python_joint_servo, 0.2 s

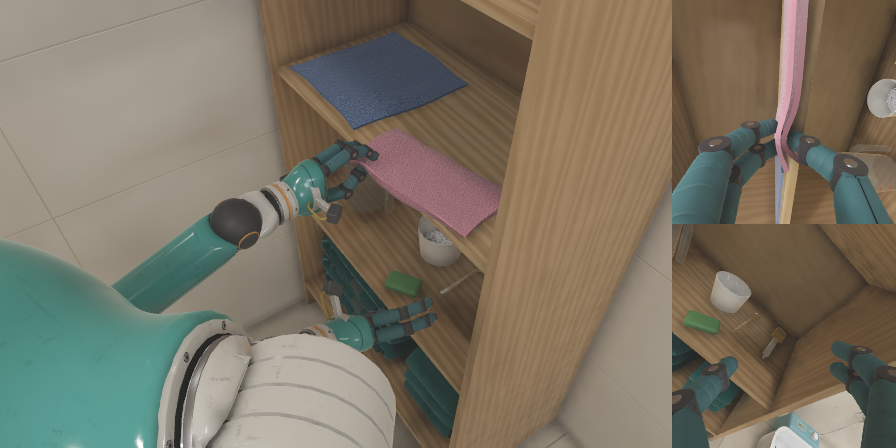R joints 16 -1 -19 103 -75 -65 124, 463 -247 184, 72 -61 -33, -28 -69 67, 93, tips 0 -56 146, 12 55 147, -12 55 147. L joints 52 -2 -26 85 -5 -21 13, 621 -157 348, 79 -60 -9, -7 5 -100, 5, tips 0 11 146, 12 -13 147, -12 -8 148. Torso joints 365. Camera -57 -315 933, 66 21 -72, 24 -97 -6
right.servo_j([0.276, -0.021, -0.330, 1.795, -1.308, -1.138, 2.159])
right.gripper.move(0.093)
right.move_thumb(0.000, -0.056, 0.146)
right.move_index(0.012, 0.055, 0.147)
right.move_middle(-0.012, 0.055, 0.147)
left.servo_j([0.909, -0.030, -0.455, 1.482, -0.095, -0.370, 0.219])
left.gripper.move(0.005)
left.move_thumb(0.000, 0.011, 0.146)
left.move_index(0.012, -0.013, 0.147)
left.move_middle(-0.012, -0.008, 0.148)
torso.move(0.365)

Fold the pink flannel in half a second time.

right.servo_j([0.306, -0.004, -0.305, 1.755, -1.175, -1.051, 2.236])
right.gripper.move(0.094)
left.servo_j([0.923, -0.013, -0.474, 1.500, -0.120, -0.388, 0.192])
left.gripper.move(0.000)
left.move_thumb(0.000, 0.004, 0.145)
left.move_index(0.012, -0.006, 0.146)
left.move_middle(-0.012, 0.000, 0.147)
